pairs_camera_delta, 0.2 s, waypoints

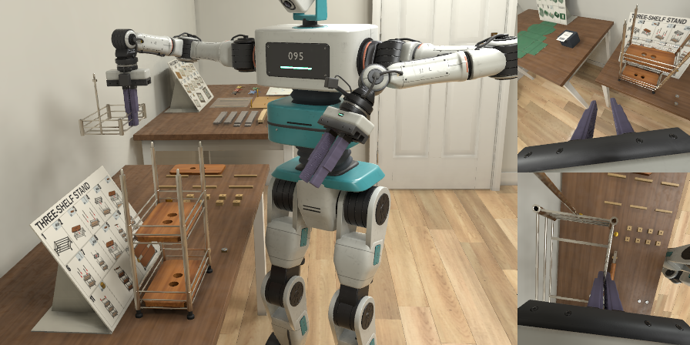R -401 -162 1843, 4 95 31, 99 0 -13, 4. L 115 13 1266, -54 84 -4, -47 -26 85, 32. Base. Camera 729, -4 -95 -31

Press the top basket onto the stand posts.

R: position x=+22 y=-5 z=-90 rotation rx=-0.3 ry=-0.5 rz=+0.0 grip=-4 | L: position x=+1 y=+1 z=+0 rotation rx=+0.1 ry=+0.8 rz=+0.6 | base forward=+0 left=+0 turn_left=+0.0
